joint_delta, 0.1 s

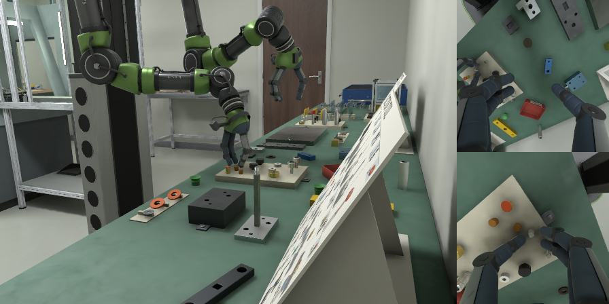R joints -38 -1 87 -34 -68 -115, 435 -11 39, -3 1 -100, -94 33 3, 22, tips 0 -20 145, 12 19 146, -12 19 146. L joints -12 4 111 -38 -98 -120, 502 201 214, 0 0 -100, 50 86 0, 60, tips 0 39 146, 12 -38 146, -12 -38 146. Torso joints 816. Base. Camera 1011 -900 313, -55 81 -23, 83 56 -3

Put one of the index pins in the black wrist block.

R500501494499505504501t500500500i500499501m500499501 L500500500500500500499t500499500i500500500m500500500
